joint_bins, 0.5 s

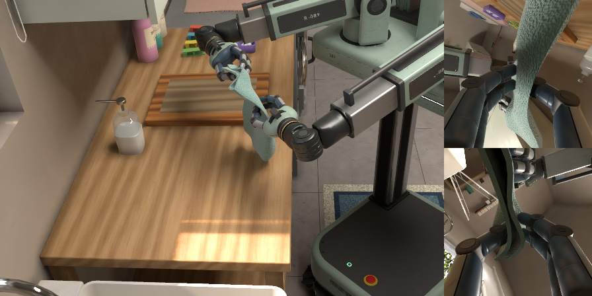R joints 34 81 58 90 -108 -163, 517 -207 274, 29 96 6, -87 23 44, 2, tips 0 -13 146, 12 7 148, -12 6 147. L joints -7 79 118 79 -97 -169, 512 -132 199, -28 -94 -17, 90 -20 -39, 3, tips 0 12 146, 12 -8 148, -12 -8 148. Torso joints 710. Camera 1302 800 1051, -45 -64 -62, -77 63 -9

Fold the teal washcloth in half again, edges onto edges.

128 128 128 127 128 128 0 128 128 128 128 128 128 128 128 128 128 128 128 128 128 128 0 128 128 128 128 128 128 128 128 128 128
